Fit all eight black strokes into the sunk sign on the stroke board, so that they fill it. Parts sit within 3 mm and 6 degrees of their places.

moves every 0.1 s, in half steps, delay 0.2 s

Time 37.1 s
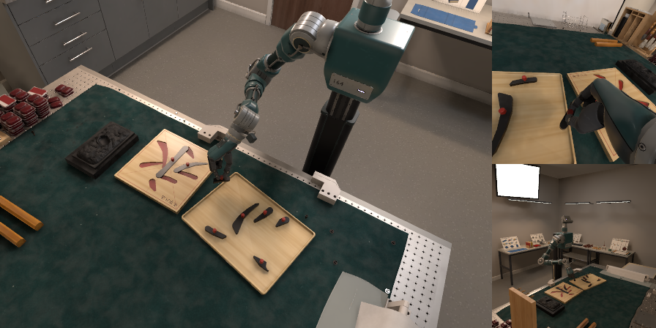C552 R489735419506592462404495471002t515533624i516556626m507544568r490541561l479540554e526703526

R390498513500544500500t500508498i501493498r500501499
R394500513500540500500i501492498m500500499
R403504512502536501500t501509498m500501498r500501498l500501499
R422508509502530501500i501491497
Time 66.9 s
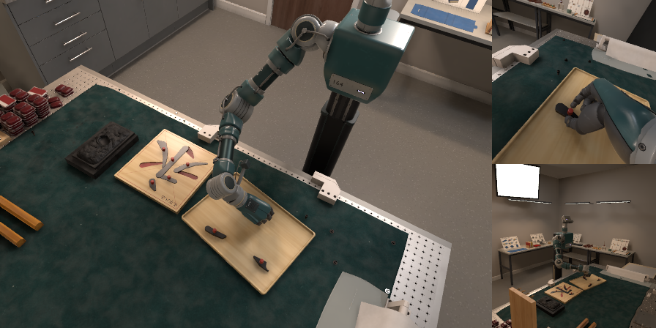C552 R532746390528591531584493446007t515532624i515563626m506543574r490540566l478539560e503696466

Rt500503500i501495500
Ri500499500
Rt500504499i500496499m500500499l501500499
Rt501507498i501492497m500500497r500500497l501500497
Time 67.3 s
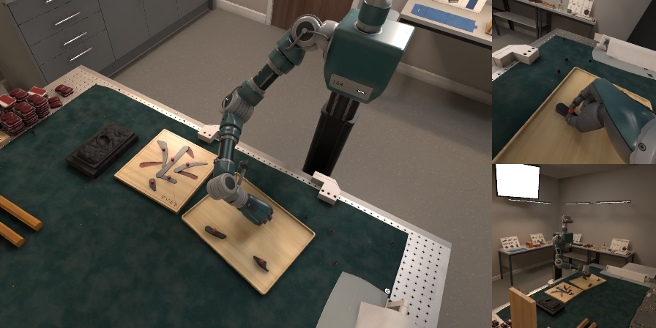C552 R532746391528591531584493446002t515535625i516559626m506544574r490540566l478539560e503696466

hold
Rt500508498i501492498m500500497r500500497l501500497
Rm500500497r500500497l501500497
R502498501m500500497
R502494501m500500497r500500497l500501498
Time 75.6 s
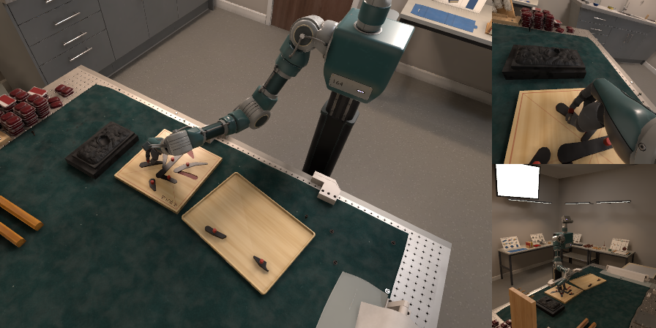C552 R424746440464592485449495586002t515535625i516559626m507545565r490543557l478541552e520709476

R502494501t500498500i500502500
R502488501t500495500i499505500m500500501r500499501l500500501
R502478501t500494500i499506500m500498504r500498503l500500503
R503472499500498500500m500499503r500498504
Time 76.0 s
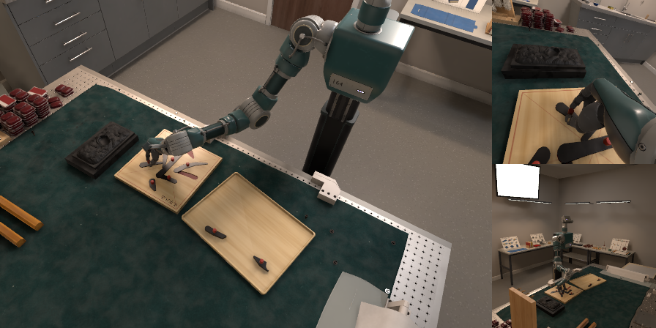C552 R424746440464592485449495586006t515532625i516561626m507545565r490543557l478541552e521709476

R510466493500494500500m500498505r500497504l501498505
R519464486500486500500r500500505l501498503
R534466473500474500500m500499503l501499503e511510525
R548474460502462501500m500500502r500501503l500500502e518514534
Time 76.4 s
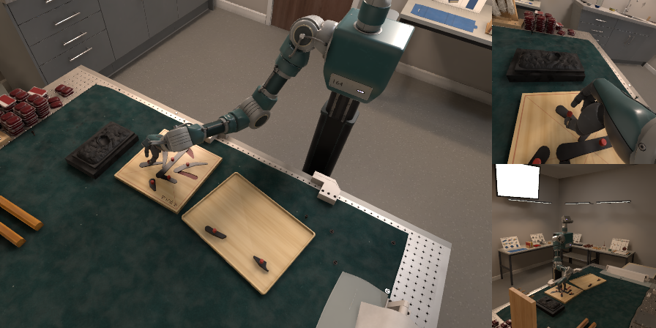C552 R425740439465592484447495585012t515527625i515566626m507543570r490539562l479540557e520709476

R562482449501450503500e527516543
R570488439499442502500m499501502e530514546
R575494434500438500500e525510548
R573498434500436500500
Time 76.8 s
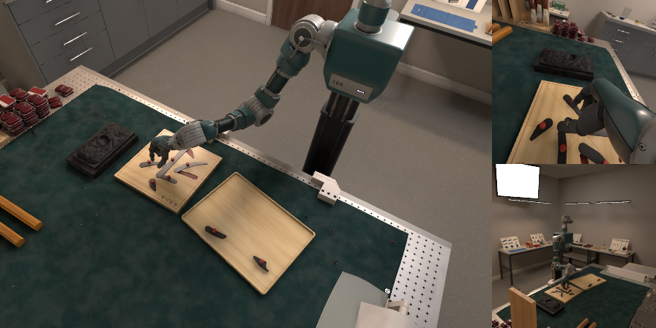C552 R433736431469592476428494570013t515527625i515567626m507542572r490540566l479539559e524712483

R571500433499436502500m500501501
R573500434497436501500
R573498434498436499500
R573498434500436500500e478488536
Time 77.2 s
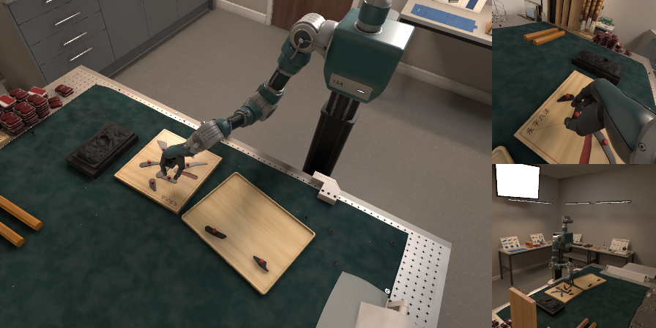C552 R448735417482592465405494532013t515527625i515567626m506543574r490540566l479539559e529714492

R571498433499438502500e467484529
R571502433498438499500
R571500433498436499500
R572498431498436499500
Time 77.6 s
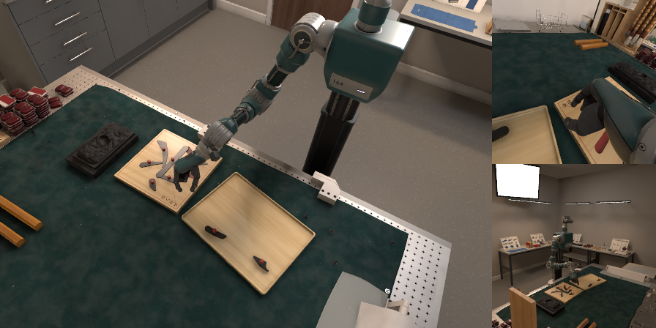C552 R465735402501592461402494483013t515527625i515567626m506544574r490540566l479539559e525712498

R572498431498436499500
R570498430498438499500
R569500432498438499500
R570500430498438499500
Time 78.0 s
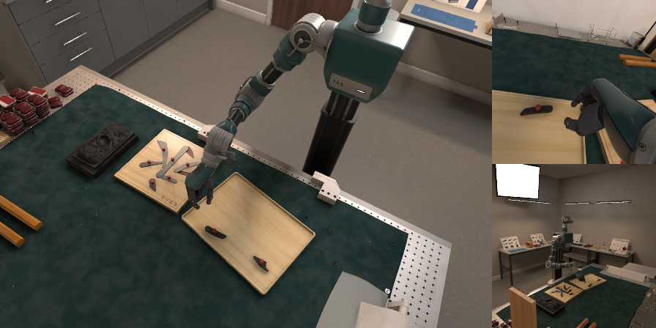C552 R481736388519592465419494441013t515527625i515567626m506544574r490540566l479539559e517708498

R568498429498438499500
R569498428498438499500
R571498428500438500500
R572498427500438500500
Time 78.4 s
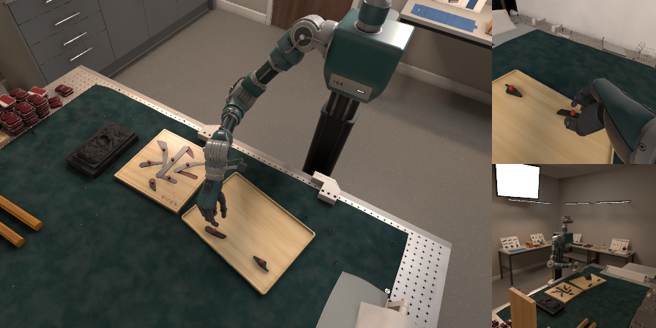C552 R496736374533591476452494412013t515527625i515567626m506544574r490540566l479539559e508703490

R572500427498438499500
R572504427498438499500
R567508431500442500500
R563510436500446500500
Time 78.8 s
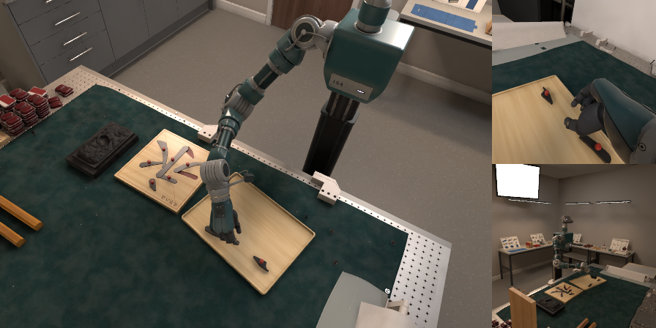C552 R511736360540591492495494400013t515527625i515567626m506544574r490540566l479539559e504698472

R553512449500456500500
R543512462497466501500
R527510477499478502500
R516506489500488500500
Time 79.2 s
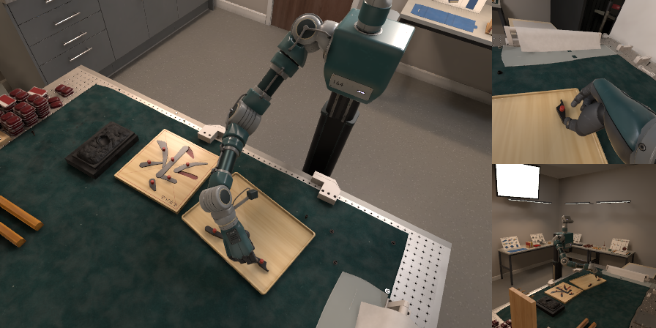C552 R522739349541591506527494404013t515527625i515567626m506544574r490540566l479539559e509692449

R506500496
hold
hold
R504500502
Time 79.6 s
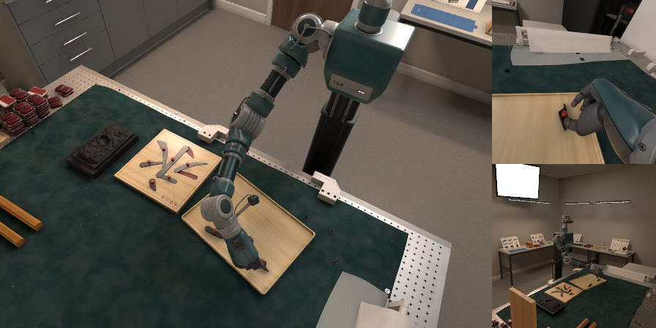C552 R526740346541591510537494407013t515527625i515567626m506544574r490540566l479539559e512689442

hold
hold
R502500501
hold
hold
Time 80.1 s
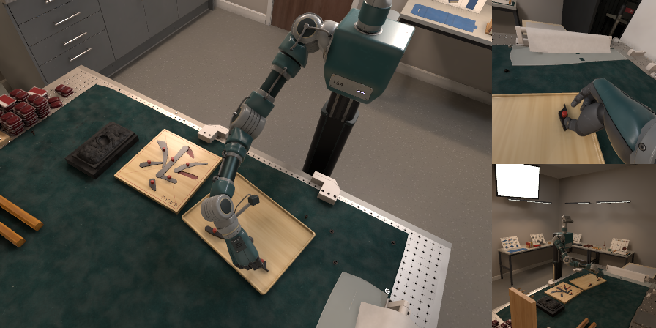C552 R526740346541591510537494407013t515527625i515567626m506544574r490540566l479539559e513689442

hold
R508510501499498502500
R514522502
R517526505
R515522505t500504500i500496500
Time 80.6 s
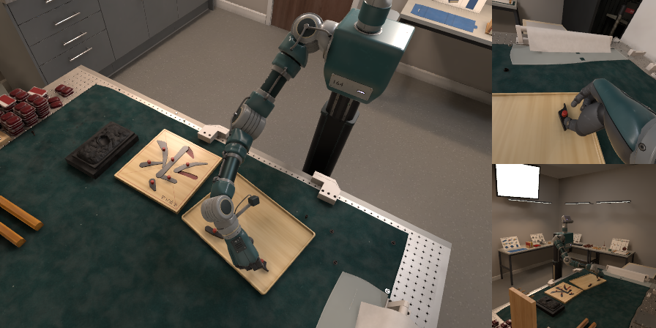C552 R526742346540591510538493408013t515527625i515567626m506544574r490540566l479539559e513689442

R509516504t500506500i501493500
R508510501t500506500i501493500
R504504502t500506500i501493500
R504502502t500505500i501493500
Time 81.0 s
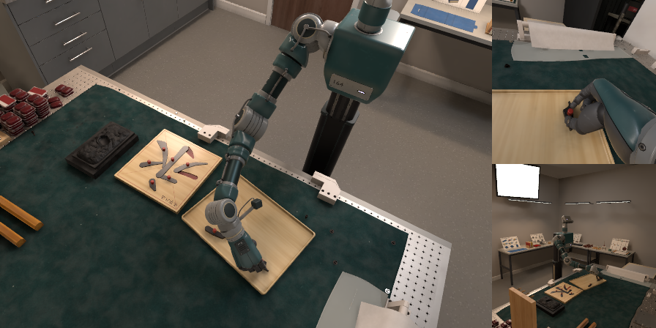C552 R528746347540591510538493408007t515531625i516562626m506544574r490540566l479539559e515691442

Rt499506500
Rt500504499i501494498
Rt500508497i501490496m500500497r500500497l500500498
Ri501491496l501500497
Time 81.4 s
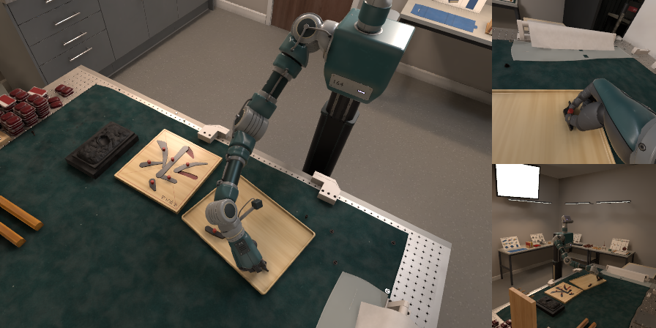C552 R529746347540591510538493408002t516534625i516558627m506544574r490540566l479539559e515691442

Rm500500497r500500497
Rm500500497r500500497l501501498
Rm500500497r500500497l500500498
R504498502
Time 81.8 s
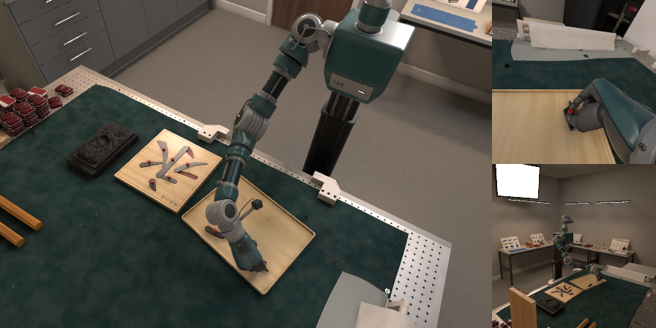C552 R529747347540591510538494408001t516535625i516557626m506544571r490540563l479539557e515691442

R504496502m500500497r500501497l500500498
R502490501t500506498i501493498m500500497l500501498
R502478501t500504499i501495499
R502468501r500501501
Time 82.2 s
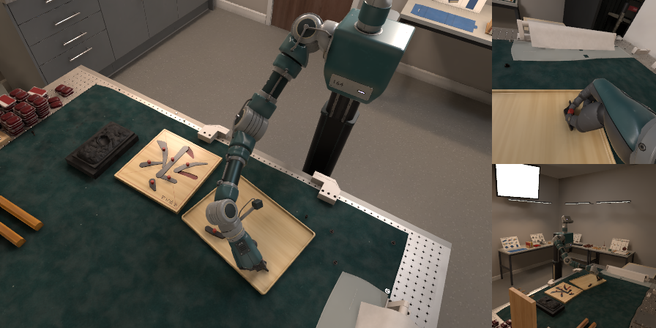C552 R529746347540591510538494408001t515535625i516557626m506544568r490540560l479540555e515691442

R504464502m500500501l500500501
R504466502t501506498
R504472502
R504478502
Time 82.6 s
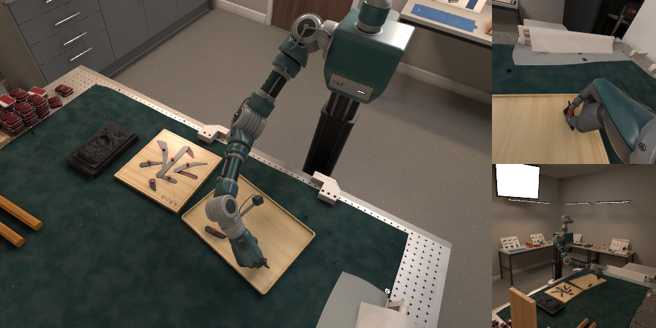C552 R529740347540591510538494408002t515534625i516557626m506544567r490542559l478540554e513691443

R502486501
R502492501
hold
hold
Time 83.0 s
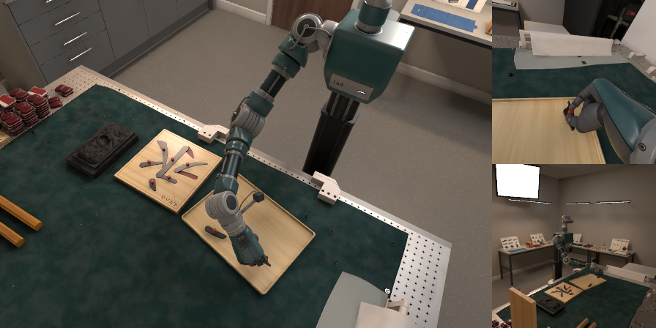C552 R529737347540591510538494408001t515534624i516557626m506544567r490542560l478540554e512690444

hold
R499496508500506500500
R492494518500514500500
R483492534500528500500
R476492549500540500500
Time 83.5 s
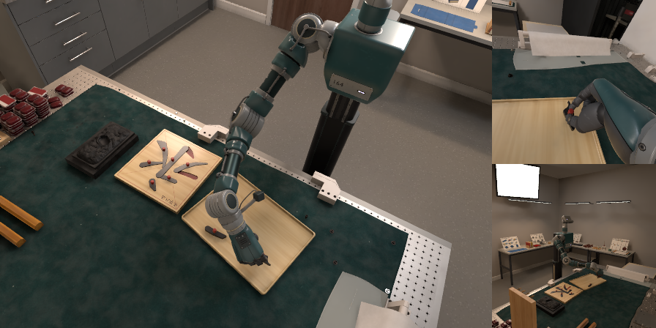C552 R529736347540591510537494407001t515534624i516557626m506544567r490542560l478540554e512691445

R470494563500552500500
R466496572501560498500
R463498573501564498500
R463498573500564500500i501494498
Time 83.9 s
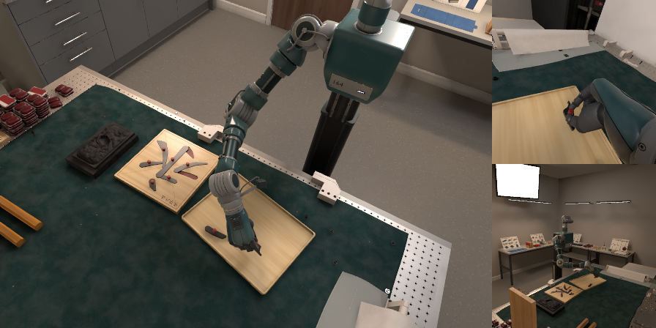C552 R523735355541591499511494401001t515534624i516557626m506544567r490542560l478540554e507697462

R466500572500564500500t502507498i501493497
R466500572500564500500i501492497m500500499r499500499l501500499
R464500572501566498500t502508498m500500498
R464500572501566498500t501508498r500501498e570536564
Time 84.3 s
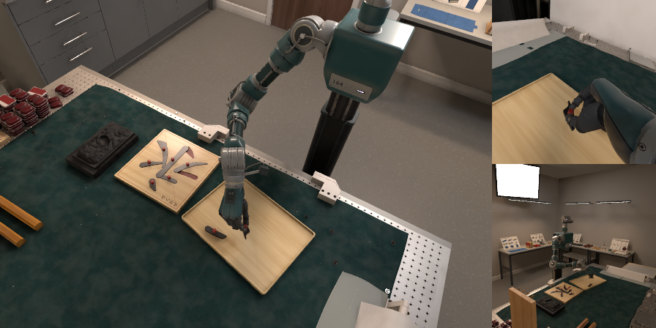C552 R514735370536591481466494406001t515534624i516557626m506544567r490542560l478540554e508703485

R464502572500566500500l500501499
R464504572502566501500m500500499
R464504572502566501500
R465502570501566498500
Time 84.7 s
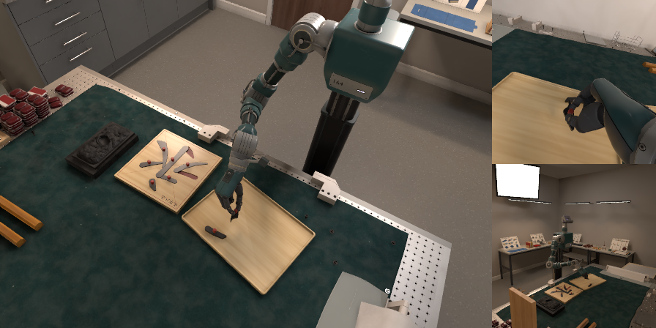C552 R506734384524591466427493432001t516534624i516557625m506544565r490542558l479541553e521710499

R465502570501566498500
R466504568503566499500e571518496
R466504568503566499500e545510496
R464504567503566499500e521504498
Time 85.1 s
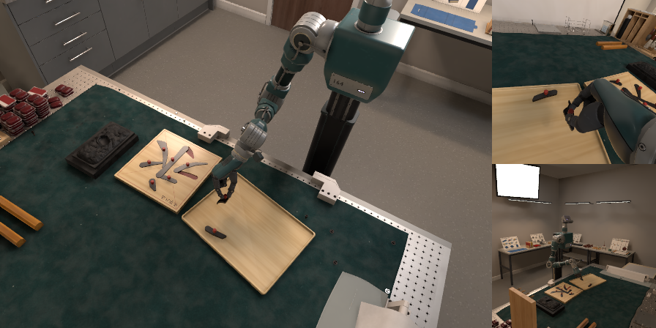C552 R496734400504591458403494477001t515534624i516557625m506544565r490543558l478541553e538715504

R464504567503566499500e499500497
R464504567503566499500e500502489
R465502565501566498500e491502485
R465502565501566498500e495504476
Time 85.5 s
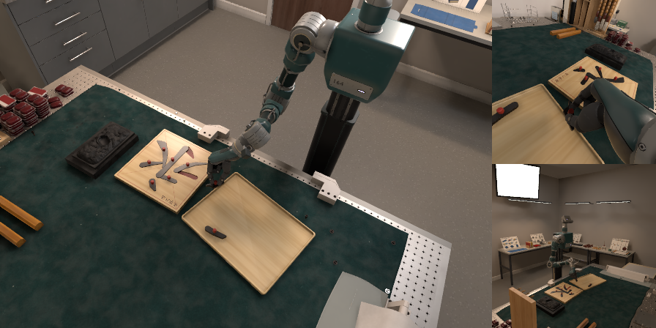C552 R488735413487591460402494518001t515534624i516557625m506544565r490543558l478541553e544716504

R463502565503566499500e504506465
R465504565503566499500e511508455
R465504565501566498500e506506450
R463504565501568498500e498504449
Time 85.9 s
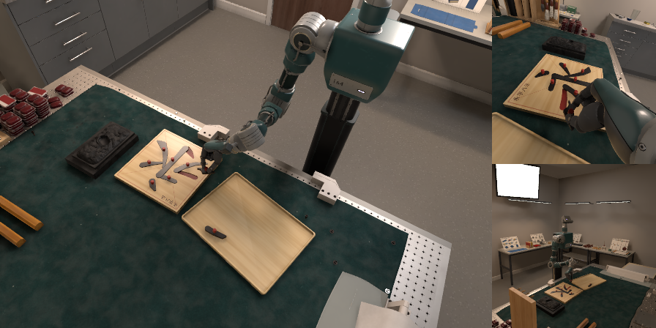C552 R479734427471591470420494560001t515534624i516557625m506544565r490543558l478541553e544717500

R461502564501568498500e494502443
R462502562501566498500e495500437
R465506561499562497500
R469508556499556497500
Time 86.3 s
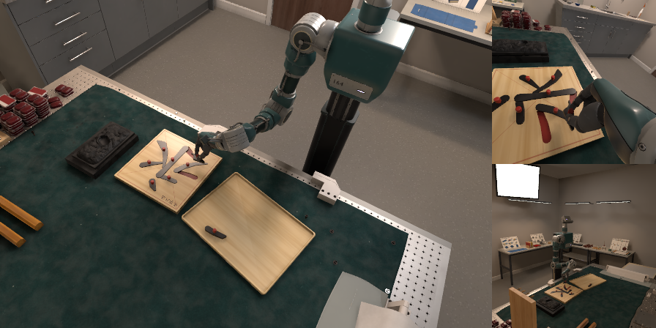C552 R469735443460591489461494592001t515534624i516557625m506544565r490543558l478541553e545718490

R475512546501546498500t501507498i500494498
R481514533501536498500i501493498
R489518521501524498500t501505499i500495499m500500501r500499500
R494520513500514500500m500500502r500499501l500499501
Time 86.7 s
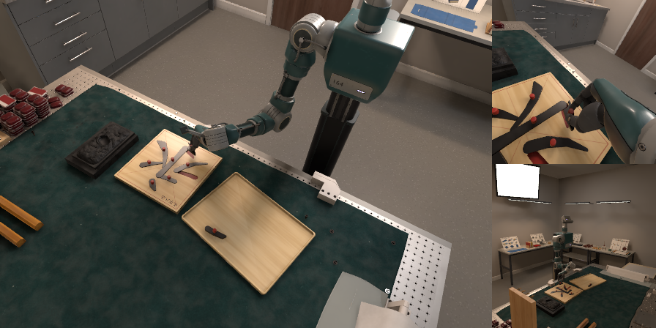C552 R463737454459591504497494600001t515534624i516557625m506544565r490543558l478541553e542717481

R499520506r500499502
R501516503i501495498m500500502l501499502
R503510499
hold
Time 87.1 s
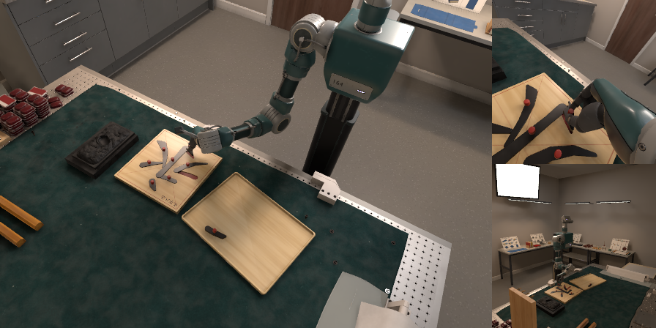C552 R461741456460591508506494600002t516534625i516557626m506544567r490541559l478540553e541717478

hold
R502498501
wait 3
R504502502496494498500
R504506502495488498500
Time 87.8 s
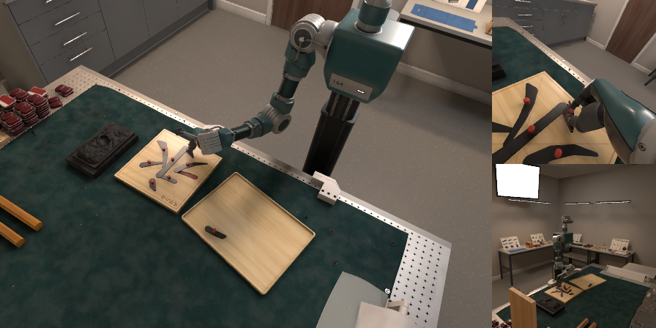C552 R461742456460591508506494600002t516534625i516557626m506544568r490541560l479540555e542717478

R503506503496490498500
R502506501
R502506501
R503506499
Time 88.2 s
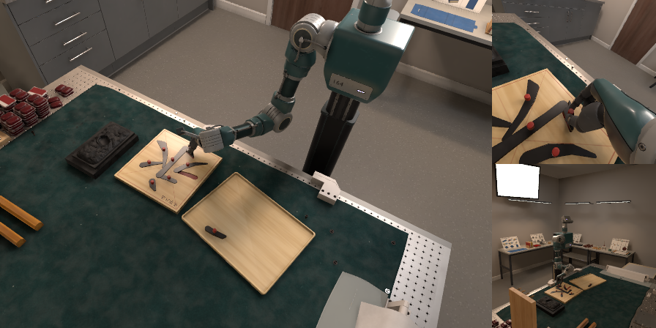C552 R461743456461592503500497600002t516534625i516557626m506544568r490541560l479540555e543717480

R502506501
R502504501
R502502501
hold
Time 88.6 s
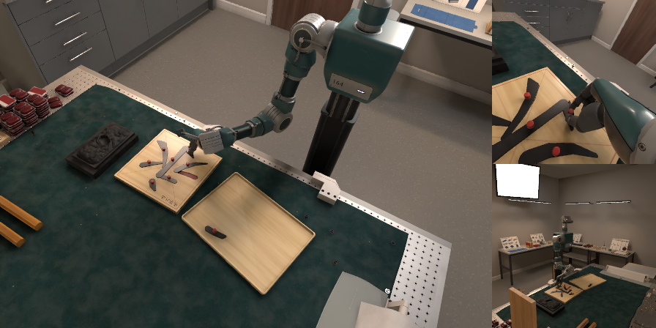C552 R461745456461592503500496600002t516534625i516557626m506544568r490541560l479540555e543717480

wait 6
R504500502
R504502502t501504499i500497499
R502504501t500501500i500499500
Rt500499500i500501500
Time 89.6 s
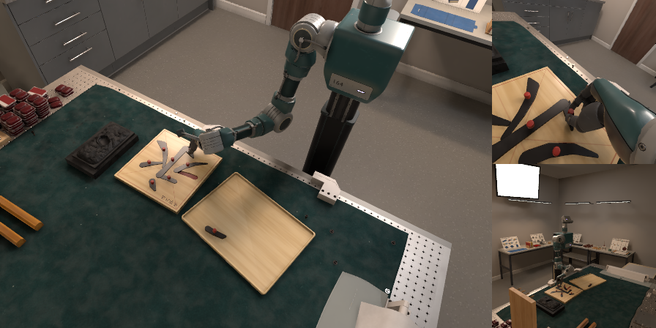C552 R461745456461592503500497600002t516534625i516557626m506544568r490541560l479540555e543717480

Rt500499500i500501500
Rt500498500i500502500
R504494500t500497500i500502500
R504490500t500494500i499506500m500500501r500500501l500500501
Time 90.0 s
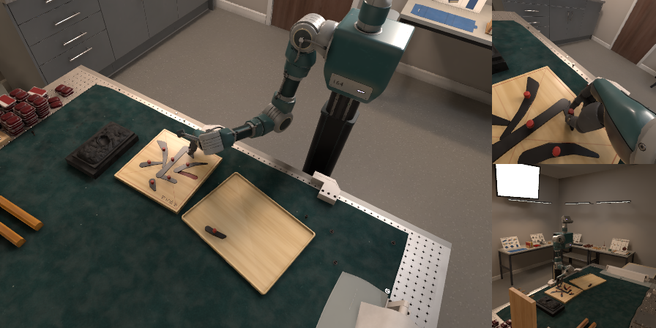C552 R461746456461592503500497600004t515533625i516559626m506544568r490541560l479540555e543717480

R502480501i499507500m500500502r500499503l500500502
R502472501500498500500m500500502r500498503l500499504
R504466495500494500500m500500502r500499503l500499503
R508466486500486500500m500500502
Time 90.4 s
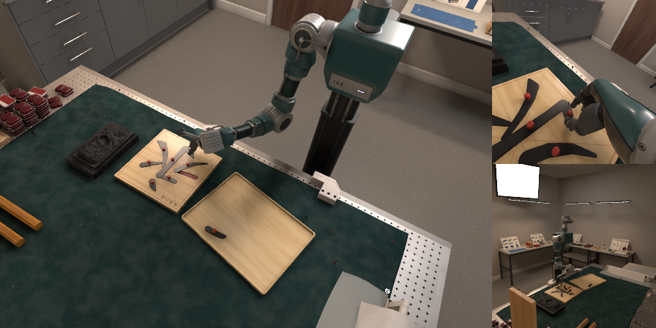C552 R461743456461592503500497600013t515527625i515565626m507544569r490541562l479540556e543717480

R511468474500472500500m500500502r500500502l500500501
R514474463500460500500m500500502
R519482452502448501500l500500501e505502537
R521490442501442503500m500500502r500500501e505502544
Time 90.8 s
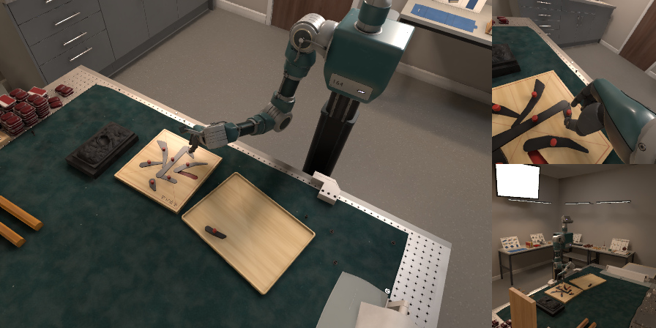C552 R462737452461592497486497599014t515527625i515567626m507544572r490540565l479539559e543717481

R523496438501438503500e503502547
R523498438500436500500e500500546
R521498437500434500500m500499501e485494555
R520500439499436502500e475490557
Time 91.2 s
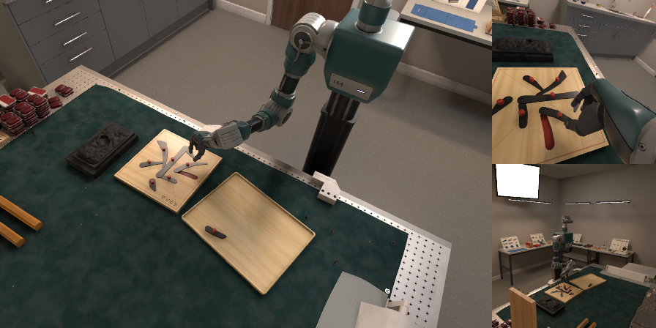C552 R466735440464592483448496585014t515527625i515567626m507544574r490540566l478539560e544718489

R520502439499436502500e473490552
R521500437499436502500e472490544
R521498437499436502500e465486539
R519498436498434499500
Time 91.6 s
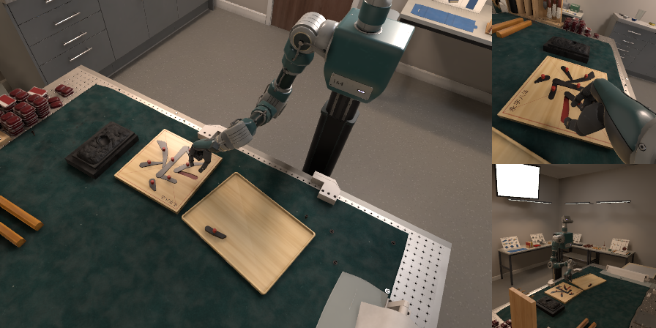C552 R470735427475592469415495553013t515527625i515567626m507543575r490540566l478539560e540716499

R518500438498434499500
R518500438499436502500
R517500436499436502500
R518498434497436501500
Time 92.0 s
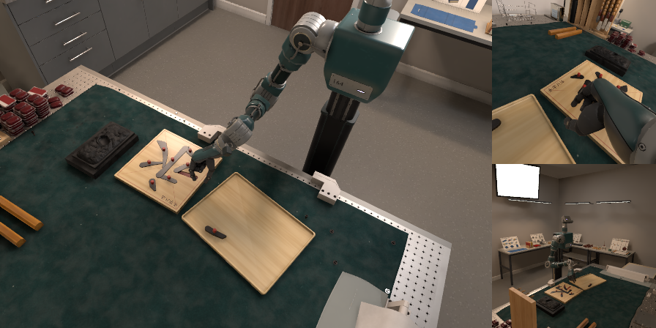C552 R475736413492592461401495510013t515527625i515567626m507543575r490540566l478539560e532713506

R516498435498436499500e425464506
R517498436498436499500e419458500
R516498435498436499500
R516498433497436501500
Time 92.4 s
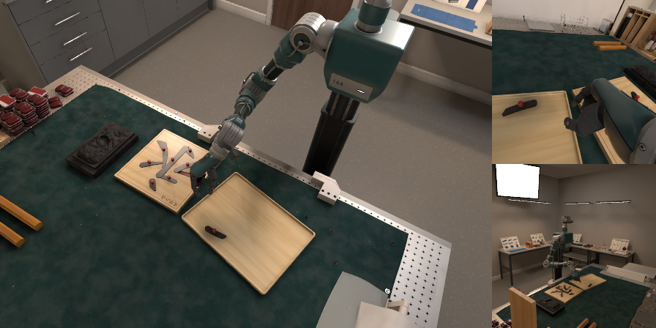C552 R479736400510592461406495465013t515527625i515567626m507543575r490540566l478539560e520708508

R516500433497436501500
R516504435498438499500
R514506438498442499500
R512508442497446501500
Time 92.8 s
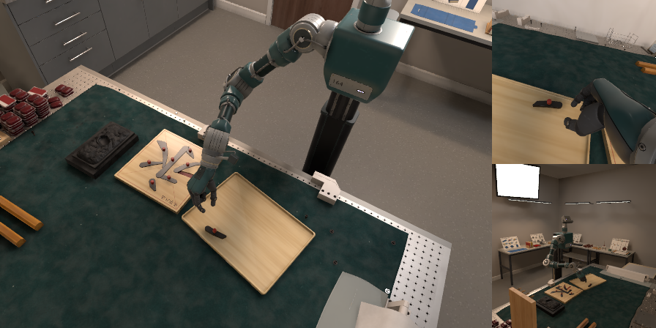C552 R484737386526592469431495427013t515527625i515567626m507543575r490540566l478539560e505699502

R510510452497456501500
R508510462498466499500
R506508476498478499500
R504504486500488500500
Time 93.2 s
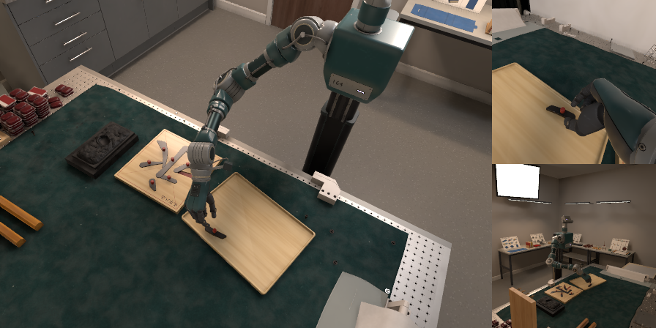C552 R486740376535591479461494408013t515527625i515567626m507543575r490540566l478539560e496693490

R502500495499496502500
hold
hold
R502498501500500500500
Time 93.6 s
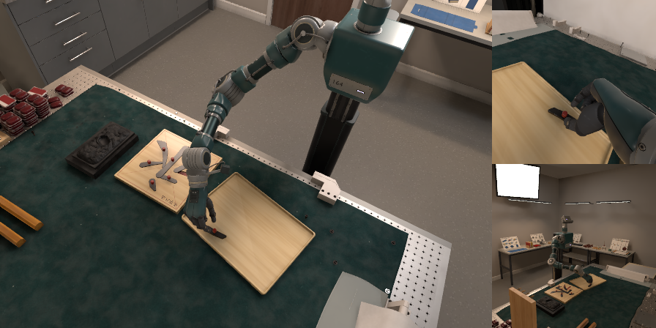C552 R487741373537591482469494405013t515527625i515567626m507543575r490540566l478539560e495692485

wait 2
R507510499
R512522497500498500500
R515528496
R513522495t500504500i500496500
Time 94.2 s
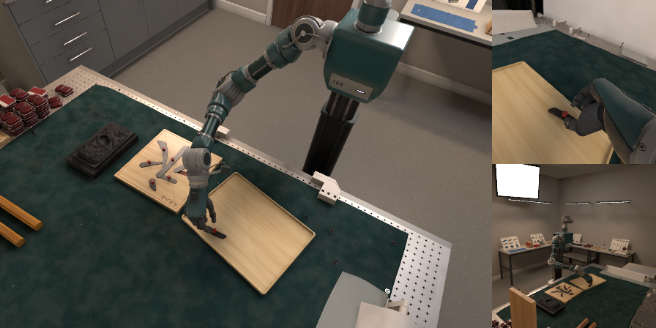C552 R488742373537591482469494405013t515527625i515567626m507543575r490540566l478539560e496692485

R510516498t500506500i501494500
R507510499t500506500i501493500
R504504500t500506500i501493500
Rt499506500i500494500
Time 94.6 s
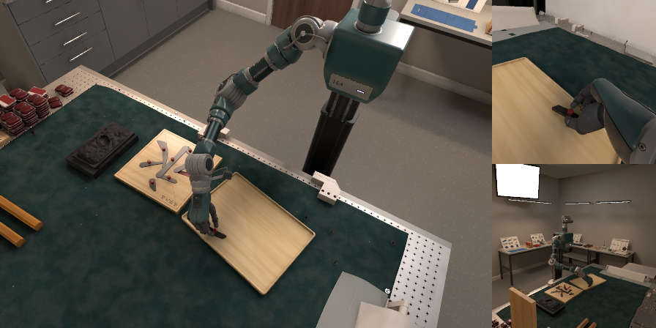C552 R490746372537591483470494405007t515531625i516562626m507543575r490540566l478539560e498694483

Rt499506500i500493500
Rt500504498i500495498m499500499
Rt501508497i502491496m500500497r500500498l501500498
Rr500500497
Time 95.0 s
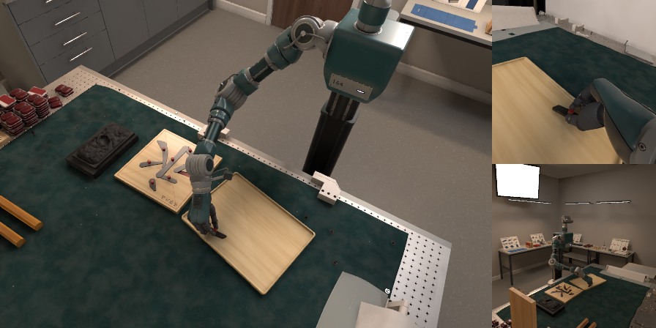C552 R490747372537591482470494405001t515535626i516558627m507543575r490540566l478539560e498694483

Rt501511497i502490497m500500497l501500497
Rt501510497m500500497r500500497
Rm500500497r500500497l500500498
Rm500500497r500500497l500500498
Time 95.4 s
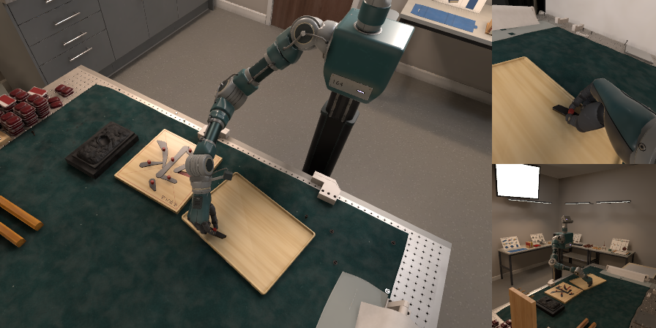C552 R490747372537591482470494405000t515535625i516557626m506543571r491540563l479539557e498694483

R502494501
R502488501m500500497r500501498l500501498
R502478501
R504470502
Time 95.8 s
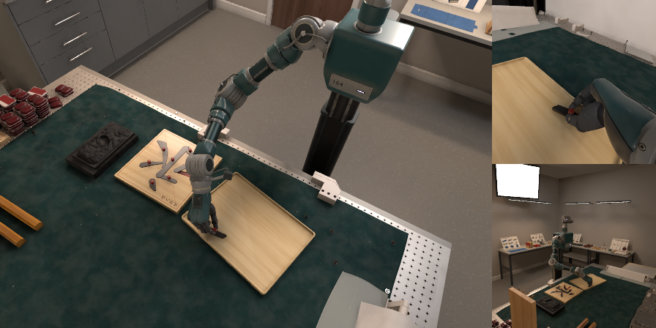C552 R490746372537591482470494405000t515535625i516557626m506543568r491540560l479539555e498694483

R504466502m500501498r499501499l500501499
R504466500
R503472499
R502478501i501490497r500501499
